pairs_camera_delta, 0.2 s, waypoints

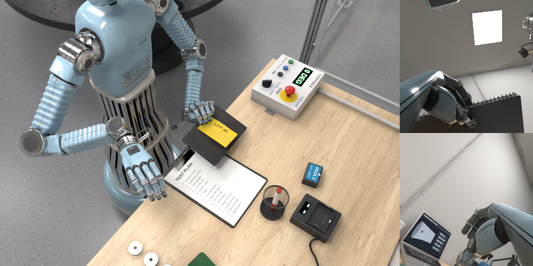R -124 165 1103, 34 92 21, 34 8 -94, 71, tips 16 46 128, 24 133 127, 6 133 127, -11 133 122, -27 136 107. L 11 -35 1402, 37 73 -58, 2 62 79, 9, tips 17 -77 126, 24 -103 128, 7 -102 127, -11 -102 122, -27 -100 106. Camera 1189, -1 -59 -81

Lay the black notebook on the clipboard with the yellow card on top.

R: position x=+0 y=+0 z=+0 rotation rx=+0.0 ry=+0.0 rz=-0.1 grip=+1 thumb thumb_x=+0 thumb_y=+1 thumb_z=+0 index index_x=+0 index_y=+0 index_z=+0 middle middle_x=+0 middle_y=+0 middle_z=+0 ring ring_x=+0 ring_y=+1 ring_z=+0 little little_x=+0 little_y=+0 little_z=+0 | L: position x=-20 y=+33 z=-30 rotation rx=+0.1 ry=+0.2 rz=+0.0 grip=-9 thumb thumb_x=+0 thumb_y=-13 thumb_z=-6 index index_x=-1 index_y=+11 index_z=-4 middle middle_x=+0 middle_y=+4 middle_z=-2 ring ring_x=+0 ring_y=+1 ring_z=-1 little little_x=+0 little_y=+0 little_z=+0
